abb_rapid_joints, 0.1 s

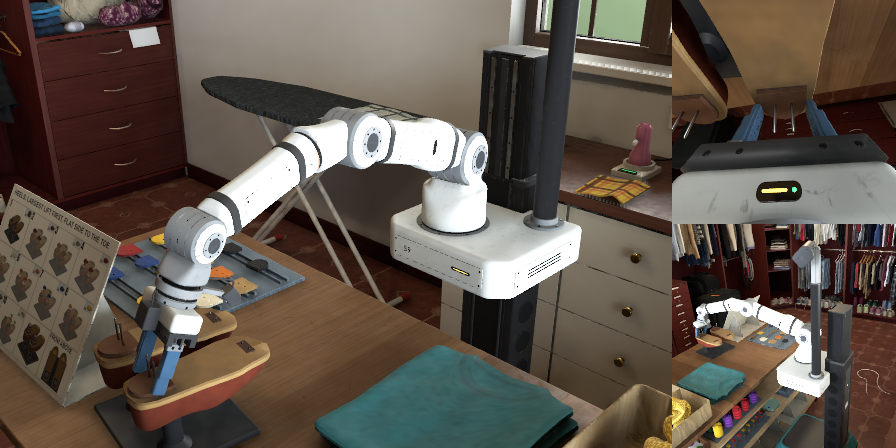R joints -9 65 39 -9 52 20, 891 102 154, 42 -6 -91, 12 99 -1, 59. Torso joints 505. Base. Camera 1305 980 806, -61 -68 -41, -74 68 -2
MoveAbsJ [-8.8,64.9,39.3,-8.9,52.2,19.8], vmax, fine, tool0;
g_MoveTo 59.0;
Set_torso [505.0];
Set_base [0.0,0.0,0.0];

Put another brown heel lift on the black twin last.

MoveAbsJ [-8.8,64.8,39.6,-8.9,52.0,19.8], vmax, fine, tool0;
g_MoveTo 73.0;
